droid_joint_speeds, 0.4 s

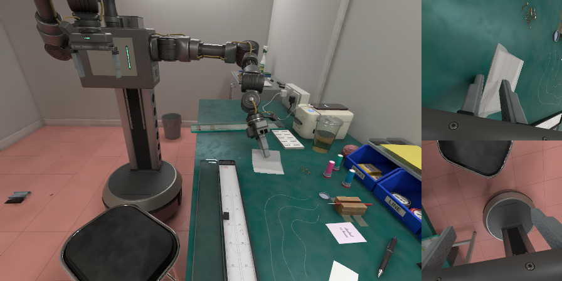R joints 144 -15 -123 87 -39 54 -158, 449 85 1049, 0 0 -100, 0 -100 0, 110. L joints 95 84 -117 95 -35 -22 8, 515 668 780, 57 26 -78, 81 0 59, 24. Torso joints 616. Camera 1150 433 1182, -88 4 -48, 3 100 3

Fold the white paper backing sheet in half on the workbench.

[0.00, 0.00, 0.00, 0.00, 0.00, 0.00, 0.00, 0.00, -0.11, 0.17, -0.04, 0.15, 0.45, -0.07, -0.12, 0.77, 0.000]
